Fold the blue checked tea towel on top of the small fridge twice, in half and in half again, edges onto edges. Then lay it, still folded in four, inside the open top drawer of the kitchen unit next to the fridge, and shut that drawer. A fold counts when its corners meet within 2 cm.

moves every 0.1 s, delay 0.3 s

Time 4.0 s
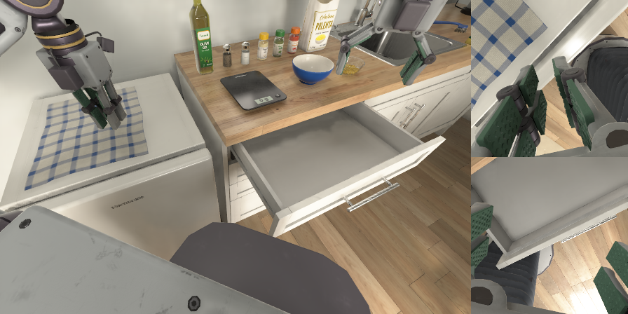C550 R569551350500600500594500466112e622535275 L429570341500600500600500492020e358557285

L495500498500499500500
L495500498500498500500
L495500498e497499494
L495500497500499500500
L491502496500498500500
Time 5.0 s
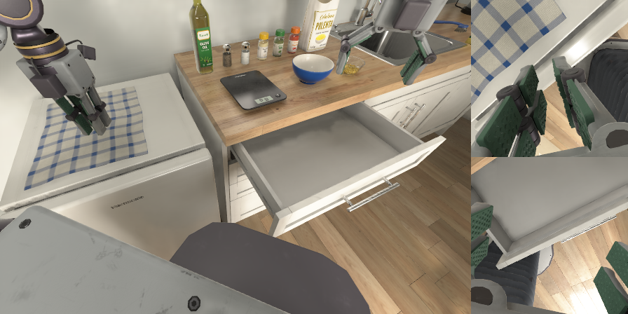C550 R569550350500600500594500466112e621535275 L417574339500600500600500501020e355560275

L453516491500489501500e502513464
L453517490500489501500
L452517489500489501500
L454517489500489501500e507515475
L454518490500489501500e507514478
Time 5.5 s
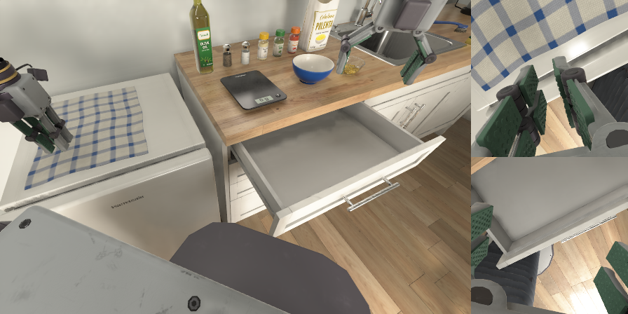C550 R569550350500600500594500466112e622535276 L391584334500600500597500522020e355568252

L457519491500492500500e508518484
L462520491500496500500e508516487
L471517493
L479513495
L490507497
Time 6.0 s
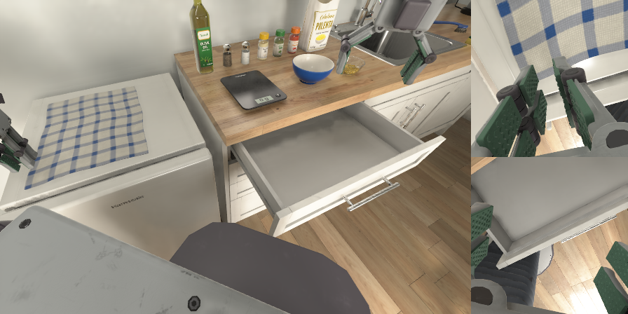C550 R569550350500600500594500466112e622535276 L366595329501600500592499539020e359577238

hold
hold
L501498499
hold
hold
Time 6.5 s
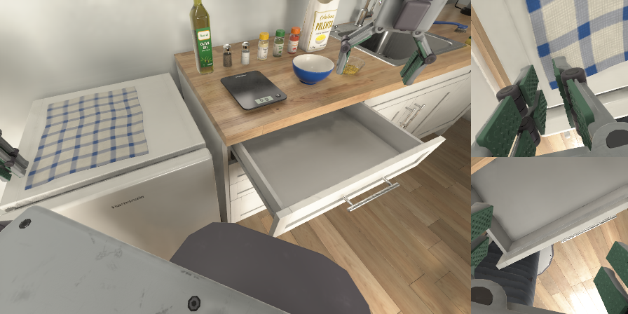C550 R570550350500600500594500466112e622535276 L358601327501600500592500540020e361579234

hold
L501496498
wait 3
L503510497501499500500
L505520495
L503519494500500501500
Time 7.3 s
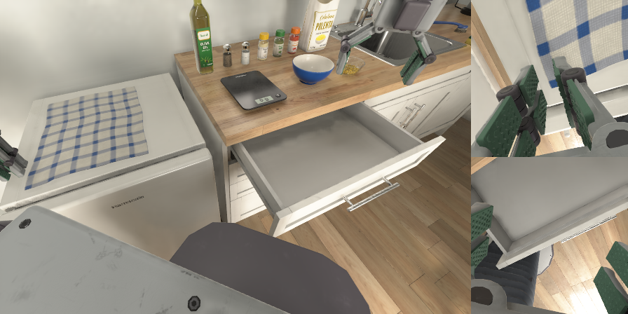C550 R569550350500600500594500466112e622535276 L358600327500600500592500540020e361579234

L502513495500500501500
L502509497
L501506498e502507501
L500504499e503510504
L500503499e503510504
